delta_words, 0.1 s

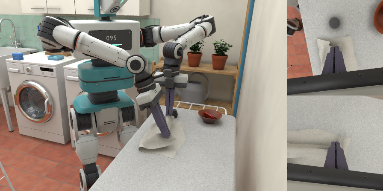R 82 406 733, 40 91 -13, -31 0 -95, 2. L 112 411 917, 0 100 0, 97 0 -25, 2. Camera 1345, 0 35 94, 100 -1 0

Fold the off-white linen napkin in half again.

R left 17 up 28 away 5 tipaway 0 close 1 L left 15 up 25 away 4 tipaway 0 open 3
